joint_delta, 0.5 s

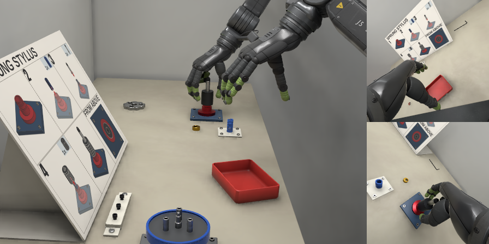R joints 90 49 -115 104 47 -43 65, 505 -203 64, 0 0 -100, 97 24 0, 50, tips 15 14 124, 24 79 126, 6 79 126, -10 40 66, -21 39 60. L joints 46 39 -38 117 36 -97 46, 479 193 175, 0 0 -100, -100 0 0, 96, tips 15 12 123, 21 -106 124, 4 -106 125, -13 -107 122, -28 -104 102. Torso joints 366. Base. Camera 729 1066 427, -12 -94 -33, -99 11 3

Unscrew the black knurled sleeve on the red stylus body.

R445404574493457158910501t500500500i500500500m500500500r500500500l500500499 L499500499500499501500500 B500500500
